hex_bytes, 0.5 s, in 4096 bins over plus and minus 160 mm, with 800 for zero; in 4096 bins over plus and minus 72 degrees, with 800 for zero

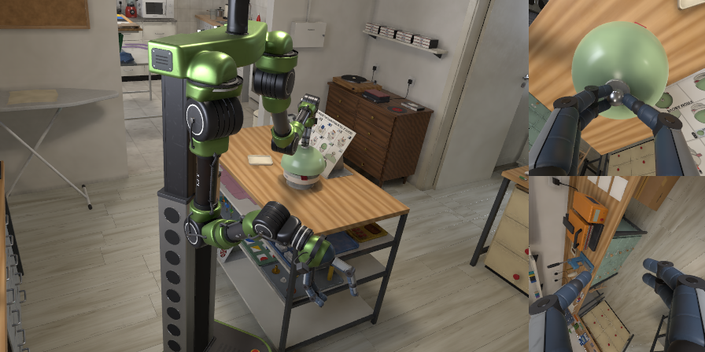R 235 708 764, 52 78 -35, -73 62 30, 72, tips 0 -45 145, 12 44 147, -12 44 147. L 289 849 2023, -1 100 -7, 21 7 97, 13, tips 0 16 145, 12 -14 146, -12 -14 146. Base. Camera 1093, 4 47 88, 100 -9 0

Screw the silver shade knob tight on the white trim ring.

8008008008008008006DF80080080080080080080080080080D7F88067FF7B1380D488008FB850800738838800734839800800800
